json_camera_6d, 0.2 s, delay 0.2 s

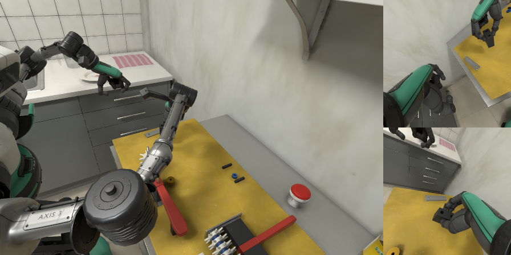R -89 0 765, -23 79 57, -7 -59 80, 17, tips 15 30 124, 24 61 126, 6 63 125, -10 41 58, -21 40 52. L -299 -128 827, -5 81 59, -87 25 -42, 28, tips 16 -17 107, 16 -77 107, 6 -44 74, -10 -40 66, -22 -39 60. Base. Camera 613, 6 -80 -59
{"right": {"position": [-0.089, 0.000, 0.765], "rotation": [-0.971, -0.143, -0.189, -0.069, -0.594, 0.802], "gripper": 0.017, "thumb": [0.015, 0.030, 0.124], "index": [0.024, 0.061, 0.126], "middle": [0.006, 0.063, 0.125], "ring": [-0.010, 0.041, 0.058], "little": [-0.021, 0.040, 0.052]}, "left": {"position": [-0.299, -0.128, 0.827], "rotation": [0.484, 0.538, -0.689, -0.873, 0.249, -0.419], "gripper": 0.028, "thumb": [0.016, -0.017, 0.107], "index": [0.016, -0.077, 0.107], "middle": [0.006, -0.044, 0.074], "ring": [-0.010, -0.040, 0.066], "little": [-0.022, -0.039, 0.060]}, "base": [0.000, 0.000, 0.000]}

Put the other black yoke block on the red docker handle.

{"right": {"position": [-0.086, -0.010, 0.655], "rotation": [-0.880, -0.426, 0.208, 0.426, -0.518, 0.742], "gripper": 0.002, "thumb": [0.017, 0.053, 0.117], "index": [0.022, 0.048, 0.122], "middle": [0.006, 0.053, 0.121], "ring": [-0.011, 0.042, 0.056], "little": [-0.021, 0.042, 0.051]}, "left": {"position": [-0.300, -0.128, 0.826], "rotation": [0.485, 0.539, -0.689, -0.873, 0.250, -0.419], "gripper": 0.028, "thumb": [0.016, -0.018, 0.107], "index": [0.016, -0.076, 0.108], "middle": [0.006, -0.044, 0.074], "ring": [-0.010, -0.040, 0.065], "little": [-0.021, -0.039, 0.060]}, "base": [0.000, 0.000, 0.000]}
